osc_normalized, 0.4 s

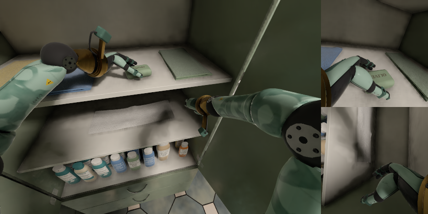R 475 -256 1056, 30 -52 -80, 87 49 1, 61, tips 12 2 105, 18 76 105, 3 76 105. L 526 -29 1244, 11 -82 -56, -99 -13 0, 74, tips 13 3 105, 18 -83 106, 4 -84 105. Camera 139 -20 1422, 72 -17 -67, -23 -97 0

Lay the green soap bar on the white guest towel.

[-0.009, 0.002, 0.005, 0.000, 0.000, 0.000, -0.53, 0.000, 0.000, 0.000, 0.000, 0.000, 0.000, 0.000, 0.000, 0.000, 0.003, 0.002, -0.028, 0.000, 0.000, 0.000, -0.60, 0.001, -0.047, 0.001, 0.000, 0.034, 0.002, 0.002, 0.023, 0.000]
